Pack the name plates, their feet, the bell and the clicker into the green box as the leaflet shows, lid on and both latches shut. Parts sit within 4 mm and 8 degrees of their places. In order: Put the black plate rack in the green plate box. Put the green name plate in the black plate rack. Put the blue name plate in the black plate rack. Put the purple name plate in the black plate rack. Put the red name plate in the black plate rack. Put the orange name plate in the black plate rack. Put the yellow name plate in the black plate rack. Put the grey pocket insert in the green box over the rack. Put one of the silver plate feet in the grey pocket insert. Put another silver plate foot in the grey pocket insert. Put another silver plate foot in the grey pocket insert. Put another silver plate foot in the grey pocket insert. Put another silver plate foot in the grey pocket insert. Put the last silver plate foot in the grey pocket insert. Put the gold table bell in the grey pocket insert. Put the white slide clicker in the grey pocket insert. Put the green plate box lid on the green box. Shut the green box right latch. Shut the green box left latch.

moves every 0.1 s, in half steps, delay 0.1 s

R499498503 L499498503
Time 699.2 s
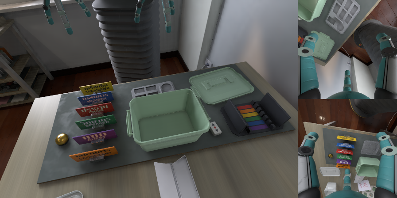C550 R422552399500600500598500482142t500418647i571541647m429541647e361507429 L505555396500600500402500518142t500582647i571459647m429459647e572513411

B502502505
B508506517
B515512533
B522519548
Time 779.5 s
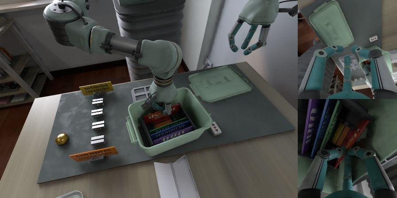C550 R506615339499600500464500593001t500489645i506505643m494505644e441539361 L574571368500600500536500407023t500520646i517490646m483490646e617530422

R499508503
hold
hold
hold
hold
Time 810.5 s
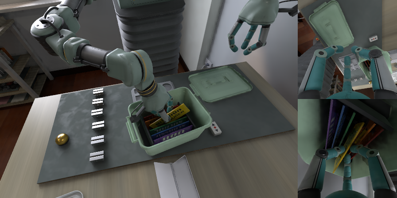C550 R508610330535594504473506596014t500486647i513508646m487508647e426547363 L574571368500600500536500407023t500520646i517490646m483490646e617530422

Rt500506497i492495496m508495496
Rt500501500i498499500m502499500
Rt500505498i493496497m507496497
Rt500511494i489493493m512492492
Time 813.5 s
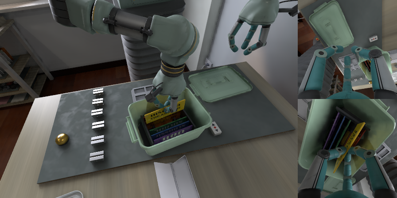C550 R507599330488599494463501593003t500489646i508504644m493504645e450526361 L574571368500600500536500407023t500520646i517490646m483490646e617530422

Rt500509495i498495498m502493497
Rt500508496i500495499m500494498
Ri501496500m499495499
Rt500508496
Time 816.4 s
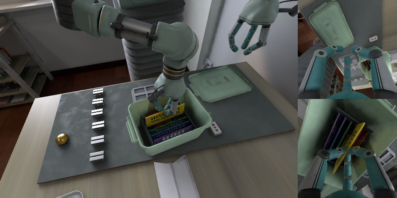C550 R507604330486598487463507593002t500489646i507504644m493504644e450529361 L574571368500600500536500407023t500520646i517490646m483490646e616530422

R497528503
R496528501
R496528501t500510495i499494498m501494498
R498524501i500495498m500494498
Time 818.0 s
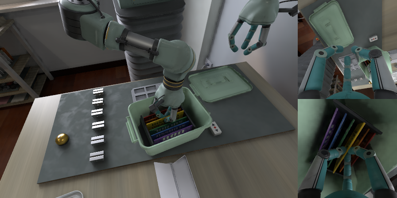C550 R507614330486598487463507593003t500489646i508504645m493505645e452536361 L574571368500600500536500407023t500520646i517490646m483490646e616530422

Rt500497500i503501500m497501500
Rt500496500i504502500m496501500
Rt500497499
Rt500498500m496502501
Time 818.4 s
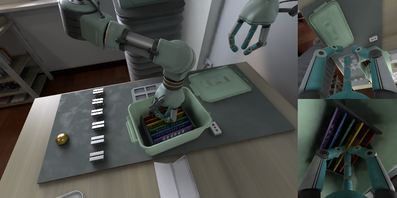C550 R507614330486598487463507593008t500486646i510506645m491506645e452536361 L574571368500600500536500407023t500520646i517490646m483490646e616530422

Rt500499500i503501501m496502501
Ri503502501
Rt500499500m497501501
Ri502501501
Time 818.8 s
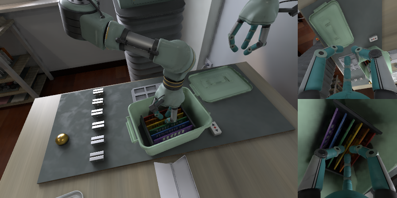C550 R507614330486598487463507593015t500483646i513507645m487508646e452536361 L574571368500600500536500407023t500520646i517490646m483490646e616530422

hold
Rm499501500
hold
Rt500495500i504503500m496503500
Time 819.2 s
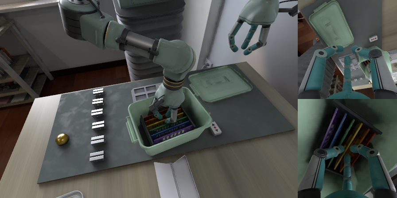C550 R507614330486598487463507593018t500483646i515508646m485508646e452536361 L574571368500600500536500407023t500520646i517490646m483490646e616530422

R499490503502498499500t500493500i506504500m494504500
R499476503505496496500
R500454500508492493500
R499434503511488488500
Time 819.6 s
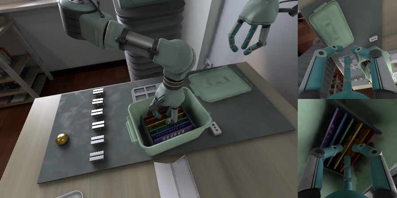C550 R507613330487598488462506592029t500477646i519511646m481511646e452535361 L574571368500600500536500407023t500520646i517490646m483490646e616530422

R498410507516482483500
R498398515519476481500
R498408526518468484500
R497432539514460490500
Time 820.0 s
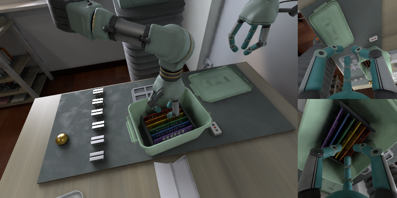C550 R508602331495600495455502589032t500476646i521512646m479512646e446529360 L574571368500600500536500407023t500520646i517490646m483490646e616530422

R495460552506456494500
R494478561503452497500
R493490567502452499500
R494494569500450500500
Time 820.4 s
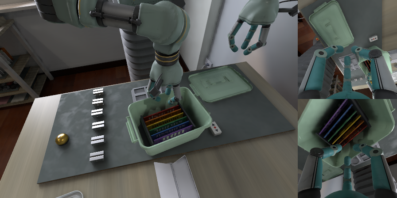C550 R508593338500600500436500577032t500476646i521512646m479512646e441523360 L574571368500600500536500407023t500520646i517490646m483490646e616530422

R495496571500452500500
R493496571500452500500
R493496571502452499500
R493498573502450499500
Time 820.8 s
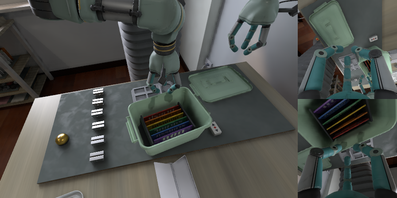C550 R507593348500600500418500557032t500476646i521512646m479512646e438522360 L574571368500600500536500407023t500520646i517490646m483490646e616530422

R493498573502450499500
R493498573500450500500
R495500571500452500500
R496502568500452500500
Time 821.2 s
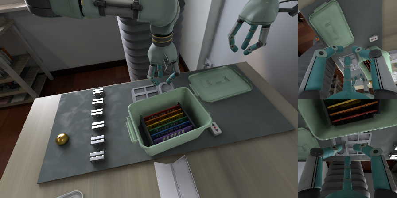C550 R506593360500600500405500533032t500476646i521512646m479512646e437520360 L574571368500600500536500407023t500520646i517490646m483490646e616530422

R496508562500452500500
R496518556500452500500
R494542550500456500500
R493568546502460499500
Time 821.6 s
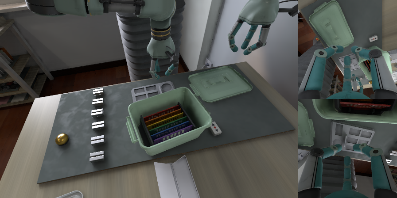C550 R505594370500600500400500507032t500476646i521512646m479512646e438520360 L574571368500600500536500407023t500520646i517490646m483490646e616530422

R494592535502466499500
R496606522500470500500
R497602511500478500500
R498590507500482500500
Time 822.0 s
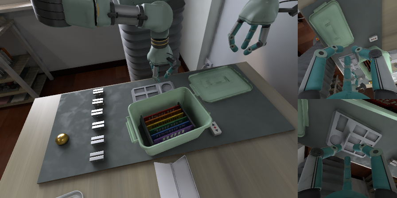C550 R505607375500600500401500486032t500476646i521512646m479512646e440527360 L574571368500600500536500407023t500520646i517490646m483490646e616530422

R497574505
R499560503
R498548501
R498536501
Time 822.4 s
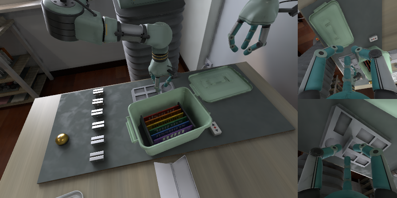C550 R505620376499600501402500479032t500476646i521512646m479512646e441536360 L574571368500600500536500407023t500520646i517490646m483490646e616530422

R499522503
hold
R499502503
hold
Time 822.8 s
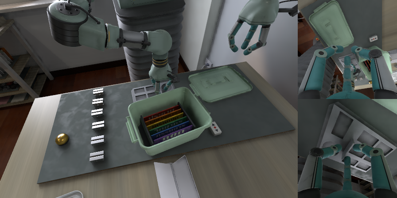C550 R505625376500600500402500478032t500476646i521512646m479512646e442539361 L574571368500600500536500407023t500520646i517490646m483490646e616530422

hold
Rt500507500i493496500m507496500
Rt500511500i490494500m510494500
Rt500511500i490494500
Rt500507497i491494495m509495495
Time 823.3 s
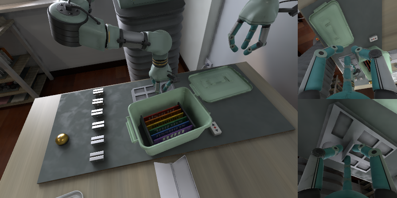C550 R505625376500600500402500479022t500481646i517510647m484510647e442539361 L574571368500600500536500407023t500520646i517490646m483490646e616530422

Rt500517491i478487485m522487485
Rt500519489i475486482m525486482
Rt500523486i477486482m522486483
Rt500526483i475484479m524484480
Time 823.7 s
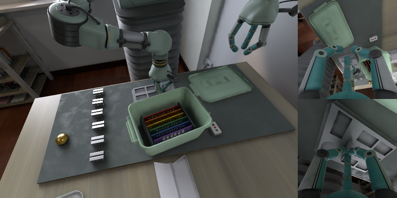C550 R505625376500600500402500479001t500489644i506504642m495504642e442540361 L574571368500600500536500407023t500520646i517490646m483490646e616530422

Rt500524484i474484477m525484478
Rt500523486i476484479m524484480
Rt500521487i477485481m522485481
Rt500520488i478486482m521486483
Rt500519489i480487484m519487485
R499490503t500518489i481488485
R497482505t500517490i482488486m517488487
R497472505t500516490i483489487m517489487
R498468507t500516491i484489488m516489488
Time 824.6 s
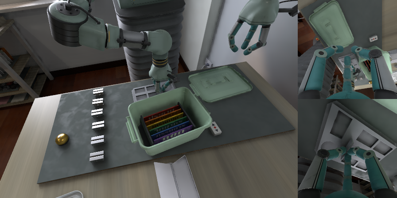C550 R505625376500600500402500479001t500489645i506504643m495504643e442539361 L574571368500600500536500407023t500520646i517490646m483490646e616530422

R497464505t500515491i484490488
R497464505m515490489
R497466505t500515492i485490489
R500470506
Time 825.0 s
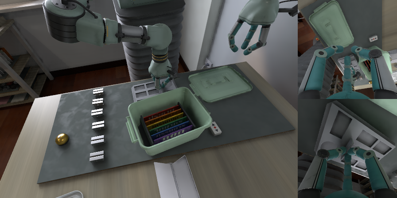C550 R505620377500600500402500479001t500489645i506505643m495505643e441536360 L574571368500600500536500407023t500520646i517490646m483490646e616530422

R499478504
Rt500514492m514490490
Ri486491490m513491490
Rt500513493m513491491
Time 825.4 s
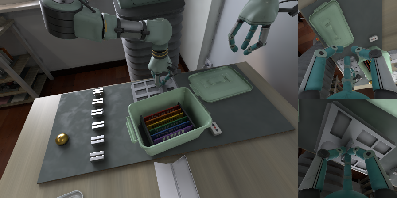C550 R505616377500600500402500479001t500489645i506504643m495505643e441533360 L574571368500600500536500407023t500520646i517490646m483490646e616530422

Ri487491491
Rm512491491
R499492503i488492491
R499480504t500512493m511492492
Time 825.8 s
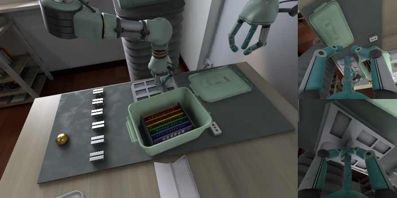C550 R505616377500600500402500479001t500489645i506505644m495505643e441533360 L574571368500600500536500407023t500520646i517490646m483490646e616530422

R499462504
R497440503t500512494i488492492
R497416503
R499392504
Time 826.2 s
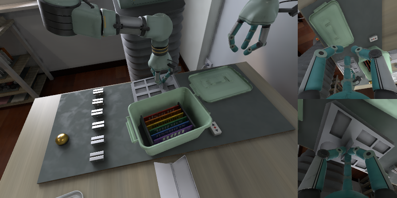C550 R505612377500600500402500479001t500489645i506505644m495505643e441530360 L574571368500600500536500407023t500520646i517490646m483490646e616530422

R501376502
R499368496500502500500t500511494i489492492m510492493
R496384489500510500500m510493493
R495418485500526500500i490493493
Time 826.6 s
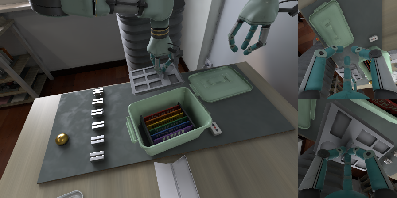C550 R505595377500600500402500479001t500489646i506505644m495505643e439518360 L574571368500600500536500407023t500520646i517490646m483490646e616530422

R495452478500540500500t500510494e488488502
R497476476500548500500m509493494
R497486470500552500500
R494492468500552500500t500511494m510493493
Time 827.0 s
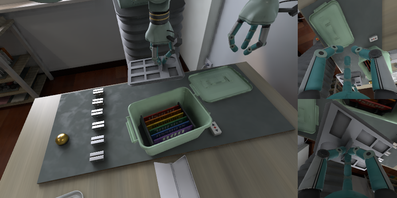C550 R505584374500600500400500496001t500488645i506505644m495505643e437513361 L574571368500600500536500407023t500520646i517490646m483490646e616530422

R494494466500552500500t500512494i488492492m511492492
R496494466500552500500t500513493i487491491m512491491
R496494466498552501500
R498494465498552501500
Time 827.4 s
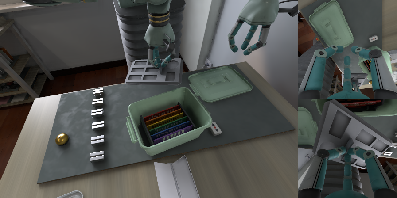C550 R504584369500600500403500524001t500489645i506505644m494505643e435514361 L574571368500600500536500407023t500520646i517490646m483490646e616530422

R497496463498552501500
R497496463500552500500
R497496463500552500500
R498496465500552500500m512492492
